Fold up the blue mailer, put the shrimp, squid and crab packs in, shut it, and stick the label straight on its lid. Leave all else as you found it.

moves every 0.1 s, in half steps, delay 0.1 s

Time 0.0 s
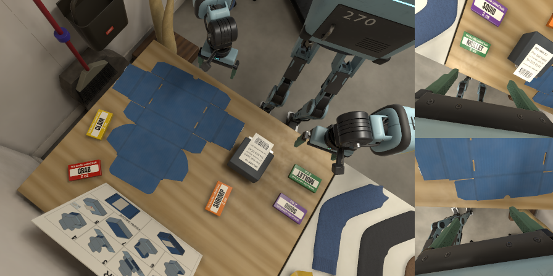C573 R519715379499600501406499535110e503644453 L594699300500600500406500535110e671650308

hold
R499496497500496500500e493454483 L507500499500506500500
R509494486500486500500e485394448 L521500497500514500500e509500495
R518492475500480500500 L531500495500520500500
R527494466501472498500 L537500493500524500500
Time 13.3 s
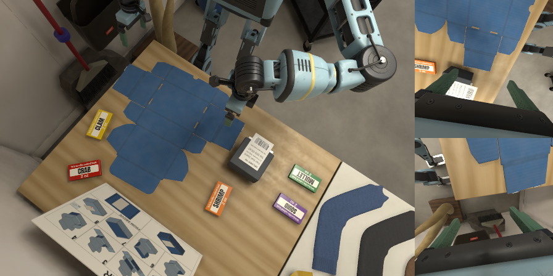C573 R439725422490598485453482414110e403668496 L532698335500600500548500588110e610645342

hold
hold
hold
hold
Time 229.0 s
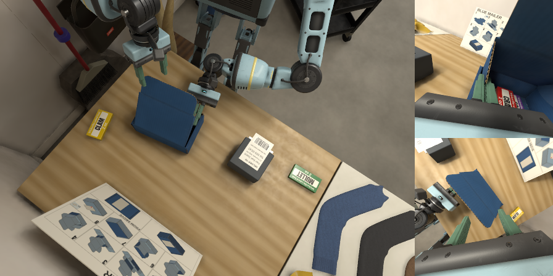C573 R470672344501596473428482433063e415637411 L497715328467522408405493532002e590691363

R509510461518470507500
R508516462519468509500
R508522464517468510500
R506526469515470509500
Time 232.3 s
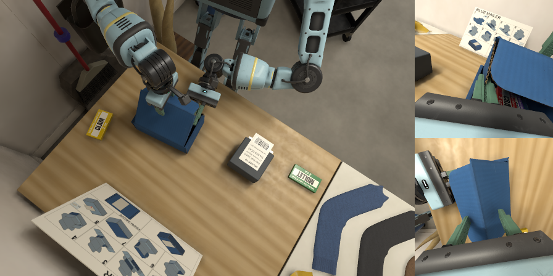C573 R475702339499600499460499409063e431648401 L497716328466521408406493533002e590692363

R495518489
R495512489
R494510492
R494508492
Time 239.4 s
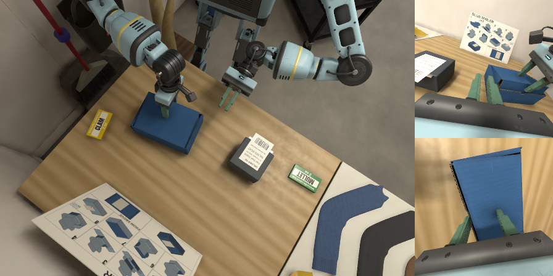C573 R477718342492598483462481409056e426654406 L523707340449522417414492551014e623679364

R501508502529500487500
R501510502528500488500
R501510502522500491500
R500510500515500494500
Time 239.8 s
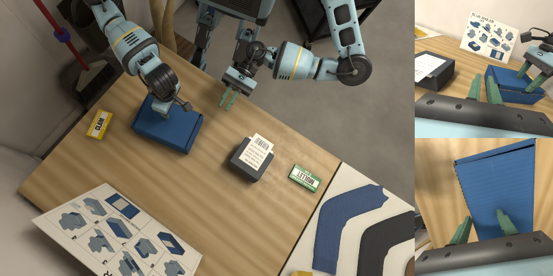C573 R477719343502600505462506408056e432656403 L523707340449522417414492551014e623679364

R500512500507500497500
R500512500
R499510498
R499508498
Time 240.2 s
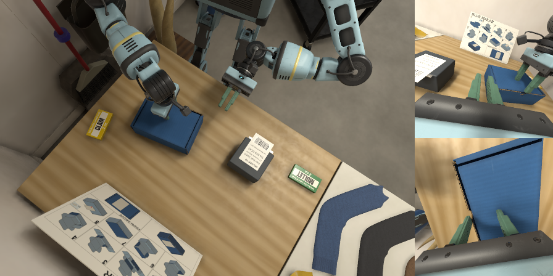C573 R477721343503600509462509408056e434657402 L523707340449522417414492551014e623679364

hold
hold
R499488498
R498470494
R492452486498500501500
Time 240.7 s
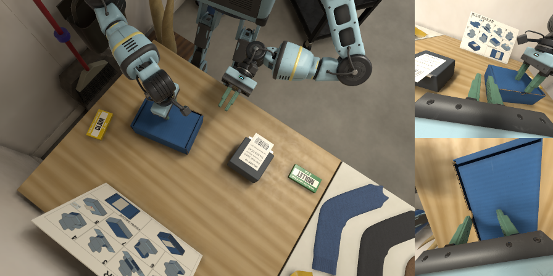C573 R477720342503600509462509408056e434657402 L523707339449522417414492551014e623679364

R486444478496500502500
R479446467494500502500
R477454457493500503500
R474464455491500504500e512468488
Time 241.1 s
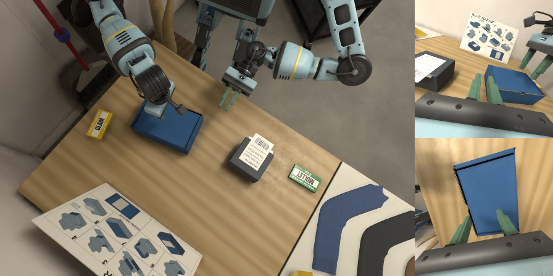C573 R473708337502600505461506408056e433651401 L523707340449521417414492551014e623679364

R476472458491500504500
R479480466493500503500
R484488474
R491492484
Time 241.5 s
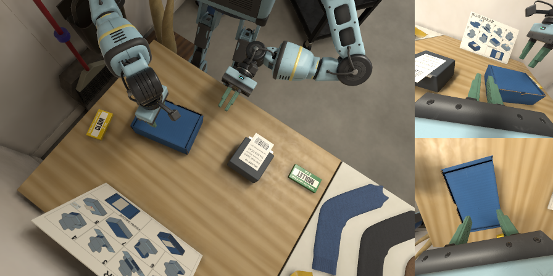C573 R469703328500600500461500408056e436646399 L523707339449522417414492551014e623679364

R498498494498500501500
hold
hold
L511500500495504493512
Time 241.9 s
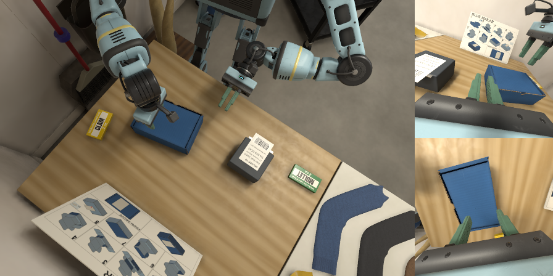C573 R468702327499600499461499408056e437645398 L523707340449522417414492551014e623679364

L521500498489506485500
L529502496485506476500
L533502497482508473500
L537502495481510471500
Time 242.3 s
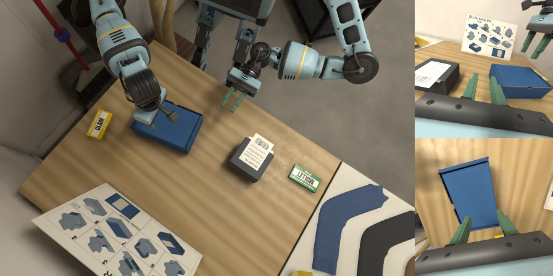C573 R468702327499600499461499408056e437645398 L528707339448521417416508554026e627676364

L536502493481510471500
L536504493481508471500e527470502
L536506493483508470500
L535506491483508470500
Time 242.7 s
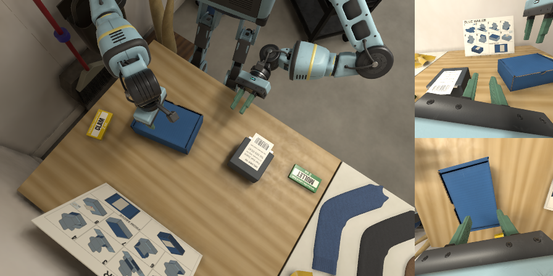C573 R468702327499600499461499408056e437645398 L535708338447521418425534557026e634670365

L535506491481508471500
L535508491481508471500
L536508489480508469500
L534508488480510469500
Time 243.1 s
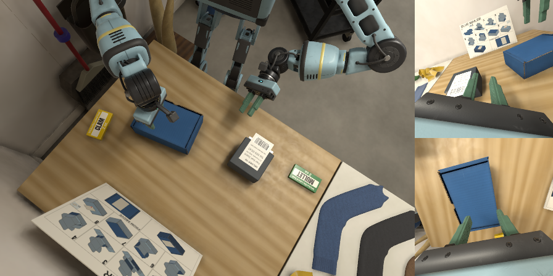C573 R468702327499600499461499408056e437645398 L543709336447521418439557555026e640665368

L533508486481510471500
L533508486483508470500
L534510488483508470500
L533512486481508471500
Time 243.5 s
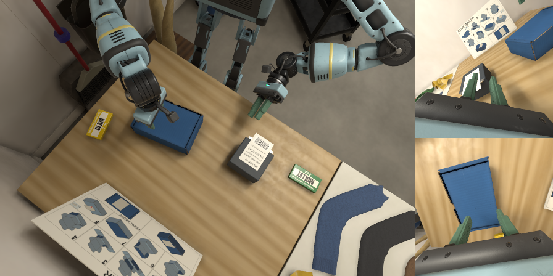C573 R468702327499600499461499408056e437645398 L550711333446522419458576549026e645660371

L532512484481508471500e514480507
L530512485481510471500
L530514483481510471500
L530516483483508470500
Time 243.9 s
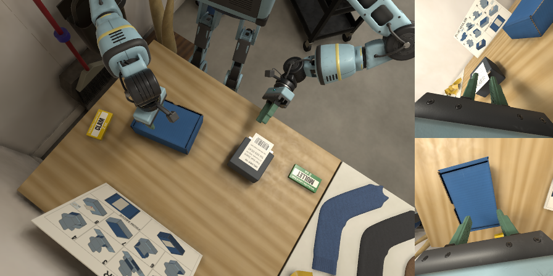C573 R468702327499600499461499408056e437645398 L557714330445523420479590539026e648656373

L527516482483508470500
L524516481481508471500
L523518477481508471500
L517520478485508476500
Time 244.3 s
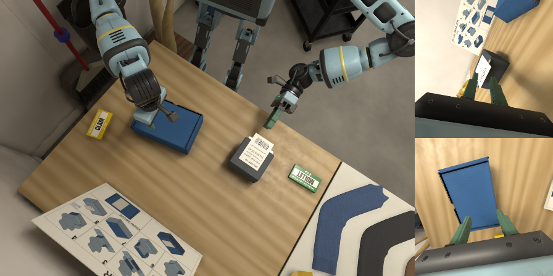C573 R468702327499600499461499408056e437645398 L563718326445523420502596527026e650654375

L508518479489506481500
L501514482493502490500
L498512486
L498508494500500500500
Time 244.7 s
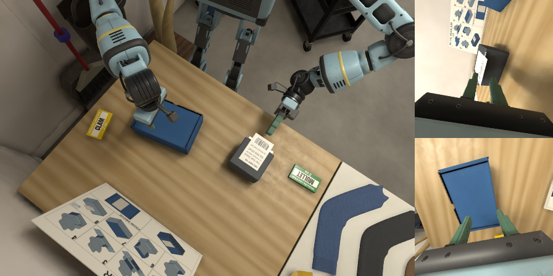C573 R468702327499600499461499408056e437645398 L564722321445524420514597520026e649655373

L499502498
hold
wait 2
L492500492
L486500482
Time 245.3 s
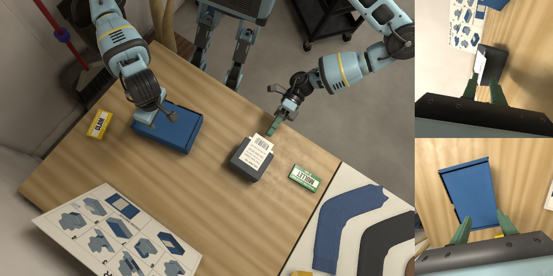C573 R468702327499600499461499408056e437645398 L564722321445524420514597520026e649655373

L482500477
L484500478e484500483
L485500480
L485498480
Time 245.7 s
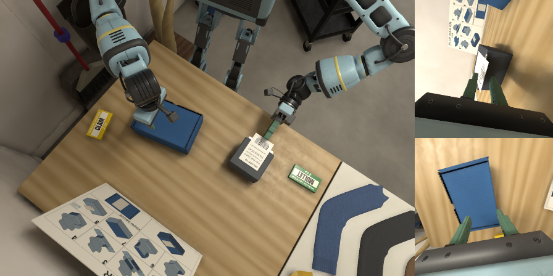C573 R468702327499600499461499408056e437645398 L560722316445524420514597519026e645656370

L491502489
hold
R500498500
hold
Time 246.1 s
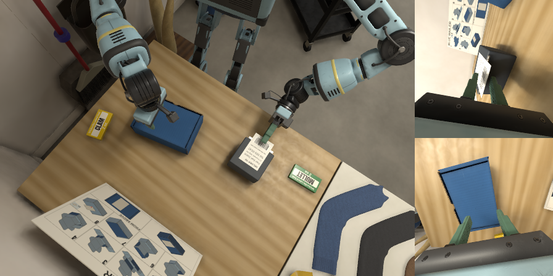C573 R468702327499600499461499408056e437645398 L559722314445524420514597520026e644656369

hold
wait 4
L500500500500500500494
hold
L500500500500500500494
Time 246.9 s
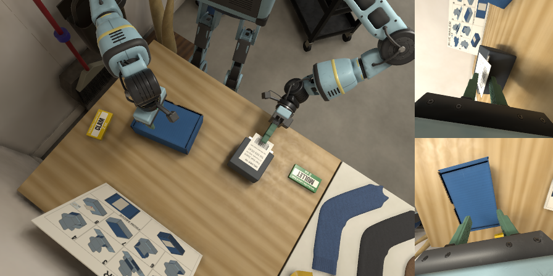C573 R468702327499600499461499408056e437645398 L559722314445524420514597520020e644656369

hold
L500500500500500500495
hold
L500500500500500500497
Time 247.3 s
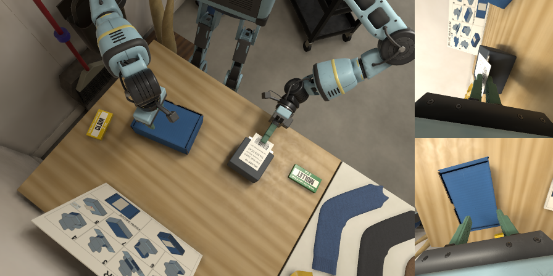C573 R468702327499600499461499408056e437645398 L559722314445524420514597520009e644656369

hold
L500502500500500500497
hold
hold
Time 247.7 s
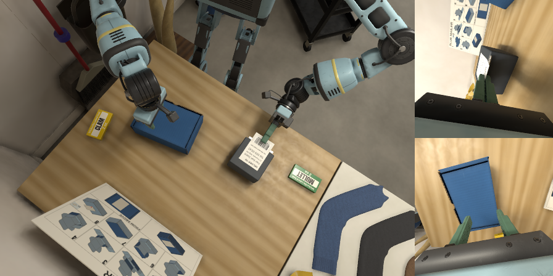C573 R468702327499600499461499408056e437645398 L559721314445523419513597518000e645656369

hold
hold
hold
L501504502
L501496502
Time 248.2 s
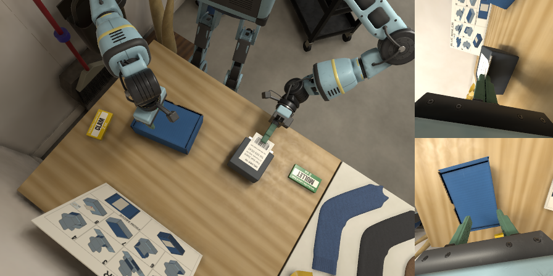C573 R468702327499600499461499408056e437645398 L559721314445522419513598518000e645656369

L500488500506500498500
L499480498505500496500
L498478496507500495500
L498478496508500494500
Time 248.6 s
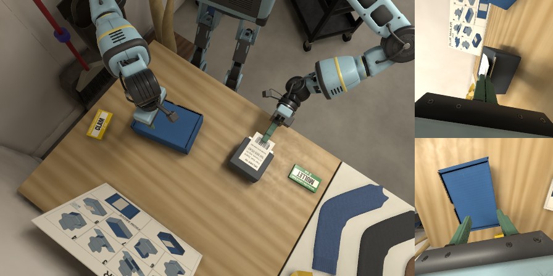C573 R468702327499600499461499408056e437645398 L559717314446527420516596522000e646653370

L496476495508500494500
L496478495507500497500
L495478493506500498500
L495480493505500496500
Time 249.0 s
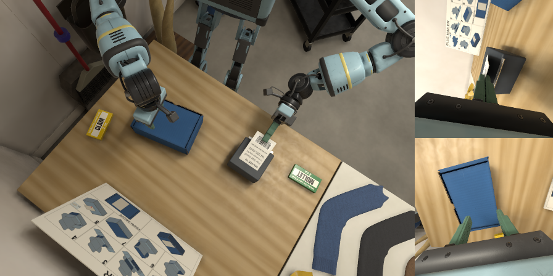C573 R468702327499600499461499408056e437645398 L558712313447533422519595527000e648650371

L498488496
L499496498
hold
hold
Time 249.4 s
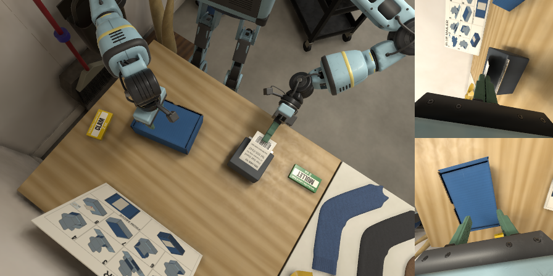C573 R468702327499600499461499408056e437645398 L557711312447534422520594528000e648649371

L495482504
L486464513
L467460525
L453466533500498500500
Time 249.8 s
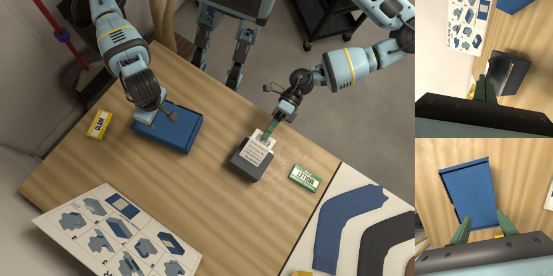C573 R468702327499600499461499408056e437645398 L554705315447534422520594528000e649648371

L466480521
hold
L500500500
hold
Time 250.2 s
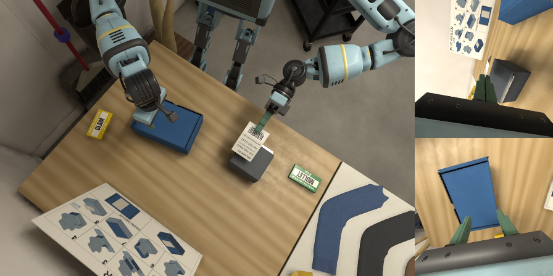C573 R468702327499600499461499408056e437645398 L549702318448534422520594528000e647649369

L495500504
L470494517499498503500e477506477
L444488533499496503500
L432488540498494501500
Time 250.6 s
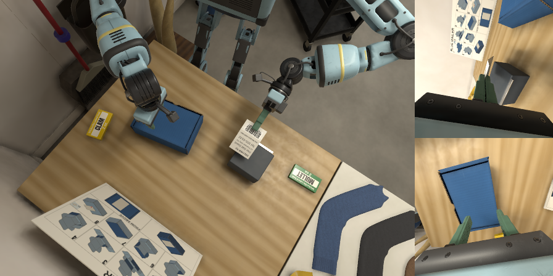C573 R468702327499600499461499408056e437645398 L545701320448533421519594528000e645649367

L431490543498494501500
L431494543498494501500e423534453
L432498540498494501500
L432500538498496501500
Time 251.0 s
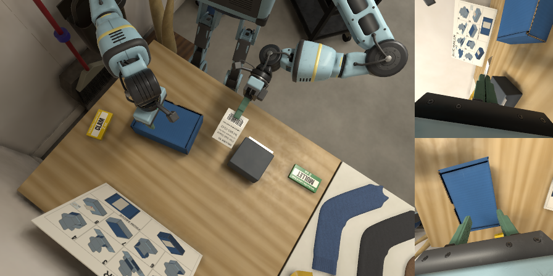C573 R468702327499600499461499408056e437645398 L530699329452532419517595527000e630656357

L432500538498496501500
L432502538498494501500e403538477
L432502538498494501500
L428502540498494501500
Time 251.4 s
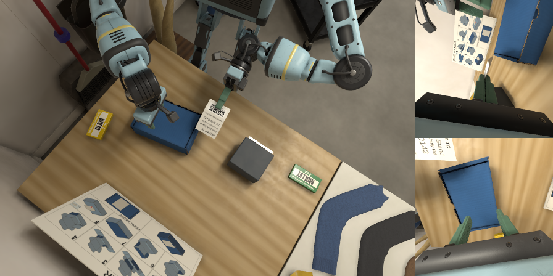C573 R468702327499600499461499408056e437645398 L516699338455531416515595527000e611664350

L429504537498494501500
L428504535498494501500e401530503
L426506536498496501500
L426504536498496501500
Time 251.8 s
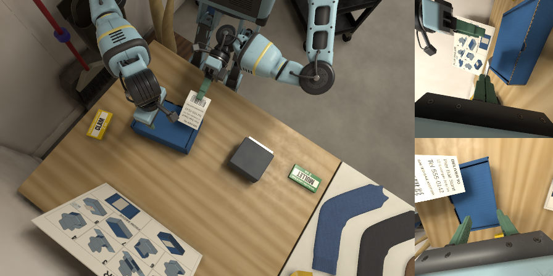C573 R468702327499600499461499408056e437645398 L498700347458529414514596526000e584674351

L429506533498494501500
L434504528e421518523
L441504525498496501500
L454504520
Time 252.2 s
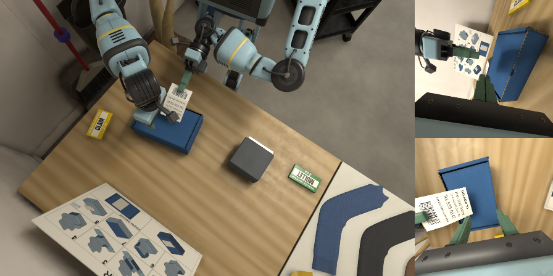C573 R468702327499600499461499408056e437645398 L485701352461528412512596525000e571678354

L465504515501498502500
L482502508
L494502502500500500500
hold
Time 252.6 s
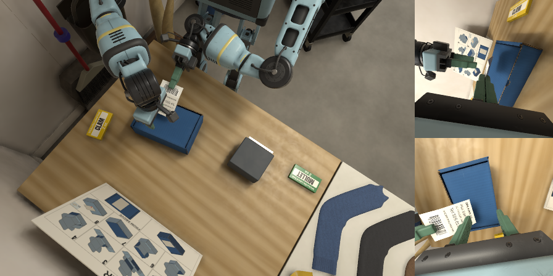C573 R468702327499600499461499408056e437645398 L479702355462528412511596525000e562680358

L500500500
L499500498
L494502487
L489504474500498500500e498490494
L485508465
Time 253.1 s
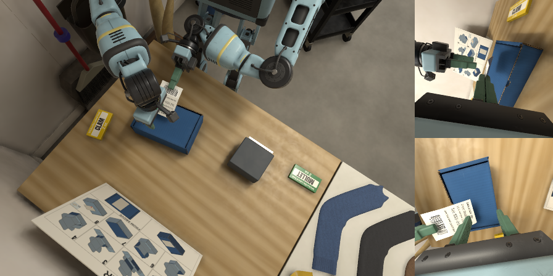C573 R468702327499600499461499408056e437645398 L478702354462528412512596525000e562680358

L483512460500498500500
L483518460
L482518464
L486516473
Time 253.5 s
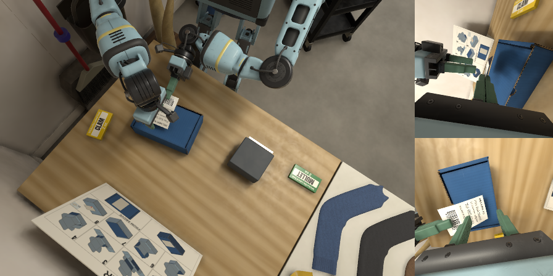C573 R468702327499600499461499408056e437645398 L474705346464527411511596525000e562679357

L490514482500498500500
L494510492
hold
hold
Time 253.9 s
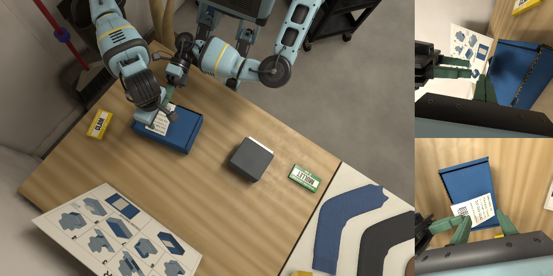C573 R468702327499600499461499408056e437645398 L472708341465527410511596525000e561679358

hold
R500508500500500500493 L502506499
R500516500 L500510500
R500520500498500501493 L502516504
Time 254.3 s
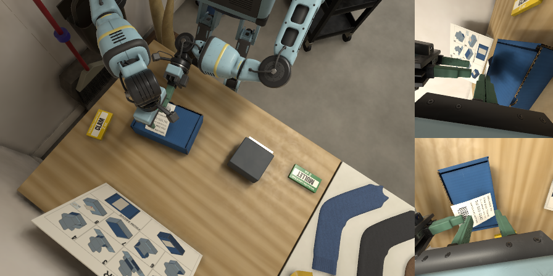C573 R468704327499600499461499408049e437646398 L472709341465527411511596525000e561680358

R500518500 L502516506
R498518501498500501493 L503518507e497504503
R500518500 L503518507502500499500
R500518500498500501493 L502520506
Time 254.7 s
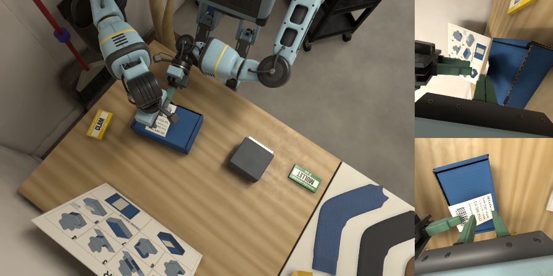C573 R468707327499600498461497408036e437648398 L473712343465528411511596525000e561681359

R500518500 L502520506504500498500
R500518500498500501493 L502518506
R500520500 L502516504502500499500
R500520500 L501514502502500499500
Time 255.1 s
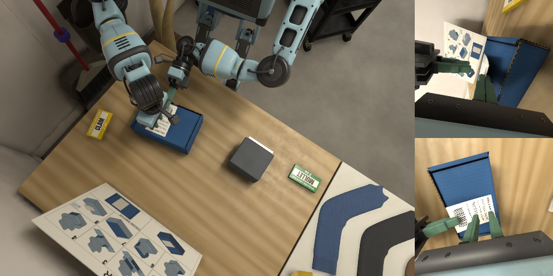C573 R468712327498600497461496408022e437650399 L473717344465530411512595527000e561683360

R500518500 L500508500
R500510500498500501500 L500504500502500499500
R500504500
R500500500500500500503
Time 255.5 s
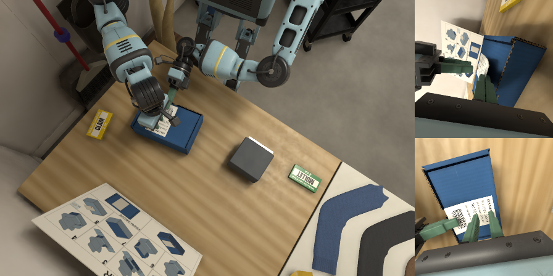C573 R468714327498600496461495408022e437652399 L473718344465531412512595528000e561683361

hold
R500500500500500500496
hold
hold
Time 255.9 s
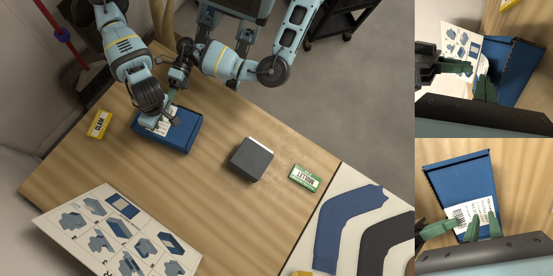C573 R468714327498600496461496408020e437652399 L473718344465531412512595528000e561683361

R498518501
R498534501
R500534500
R502522499
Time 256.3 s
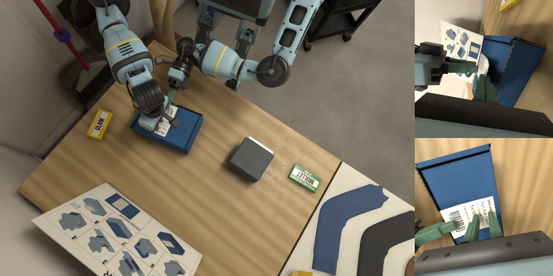C573 R468720327498600496461496408020e438655399 L473718344465531412512595529000e561683361

R500514500 L500500500
R500510500
R500510500
R500510500
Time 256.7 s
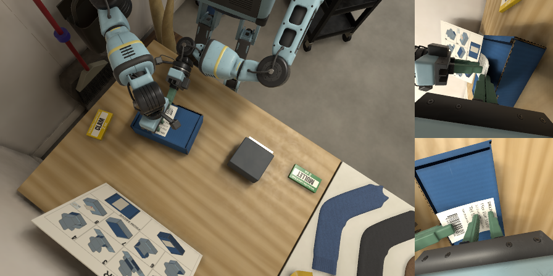C573 R468721327498600496461496408021e439655399 L473718344465531412512595529000e561683361

hold
hold
L500494500498500501514
L501490502498500501509
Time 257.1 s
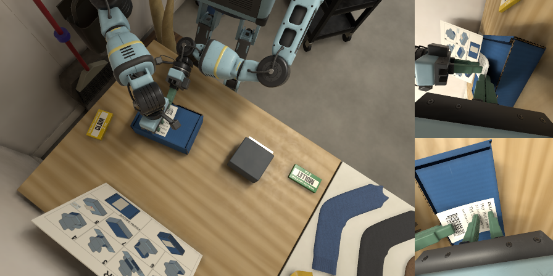C573 R468721327498600497462496408021e439656399 L473718344465531411512595528005e561683361

hold
L500496504
hold
L500500500
